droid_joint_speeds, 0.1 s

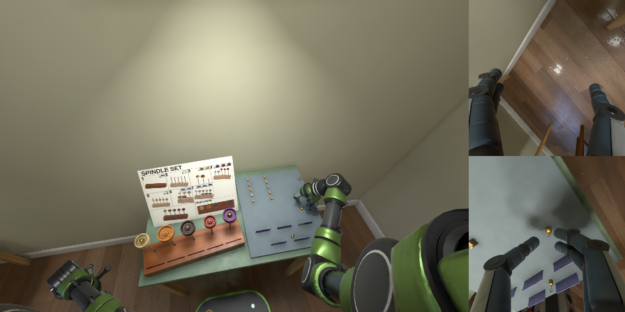R joints 35 8 88 40 -95 94, 478 -414 867, -1 0 -100, -58 -82 0, 22, tips 0 -20 145, 12 19 147, -12 19 146. L joints 54 3 75 -6 -92 -14, 322 557 741, 30 29 -91, -71 -57 -42, 126, tips 0 75 145, 12 -74 147, -12 -74 147. Torso joints 713. Base. Head -9 49. Camera 110 -12 1716, 65 -10 -75, -15 -99 0

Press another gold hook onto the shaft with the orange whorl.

[0.00, 0.00, -0.02, 0.00, 0.01, -0.01, 0.83, 0.000, 0.000, 0.000, 0.000, 0.000, 0.000, 0.000, 0.000, 0.000, 0.00, 0.00, 0.00, 0.00, 0.00, 0.00, 0.00, 0.000, 0.000, 0.000, 0.000, 0.000, 0.000, 0.000, 0.000, 0.000, 0.000, 0.000, 0.000, 0.00, 0.00, 0.00]
